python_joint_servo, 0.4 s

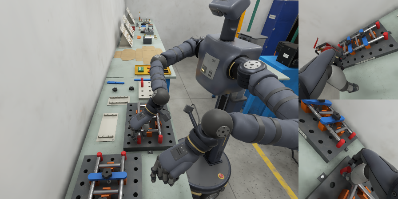R joints 82 -17 -92 59 47 -76 78, 578 205 925, 0 0 -100, 100 5 0, 6, tips 15 33 124, 15 62 125, 7 45 63, -10 42 56, -22 42 51. L joints 70 79 -60 96 77 -65 17, 552 466 1032, 0 0 -100, -100 0 0, 54, tips 15 0 124, 15 -94 126, 6 -43 74, -10 -40 66, -22 -39 59. Torso joints 686. Base. Camera 698 717 1504, -25 -78 -57, -95 30 1
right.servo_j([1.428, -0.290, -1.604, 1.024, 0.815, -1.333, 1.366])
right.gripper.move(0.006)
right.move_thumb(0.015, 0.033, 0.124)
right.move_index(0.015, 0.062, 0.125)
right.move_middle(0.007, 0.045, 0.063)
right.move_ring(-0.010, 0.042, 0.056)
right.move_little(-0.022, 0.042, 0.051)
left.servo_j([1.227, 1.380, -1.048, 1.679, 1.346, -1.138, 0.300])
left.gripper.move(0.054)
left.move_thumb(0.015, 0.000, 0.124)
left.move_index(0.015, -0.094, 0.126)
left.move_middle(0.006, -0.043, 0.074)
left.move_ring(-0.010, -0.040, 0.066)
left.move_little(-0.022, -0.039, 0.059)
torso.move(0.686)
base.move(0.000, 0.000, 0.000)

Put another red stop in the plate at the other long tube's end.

right.servo_j([1.426, -0.288, -1.605, 1.027, 0.814, -1.332, 1.368])
right.gripper.move(0.011)
right.move_thumb(0.015, 0.029, 0.124)
right.move_index(0.015, 0.066, 0.126)
right.move_ring(-0.011, 0.043, 0.056)
left.move_index(0.015, -0.095, 0.126)
left.move_middle(0.006, -0.044, 0.074)
left.move_little(-0.021, -0.039, 0.059)
